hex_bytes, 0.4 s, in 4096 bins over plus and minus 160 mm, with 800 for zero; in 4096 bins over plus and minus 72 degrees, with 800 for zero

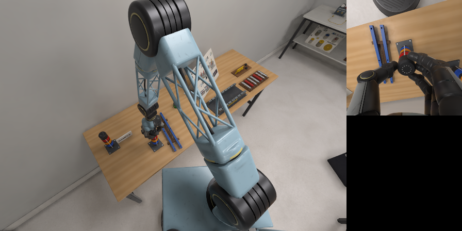R -128 906 476, 0 100 0, -93 0 -38, 43, tips 0 -28 175, 30 17 176, 0 38 178, -30 22 177. Base. Camera 1894, 0 83 56, 100 0 0

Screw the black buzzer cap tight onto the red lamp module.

8228178017FE80BD6CD19800800800800800800800800800800800800800800800
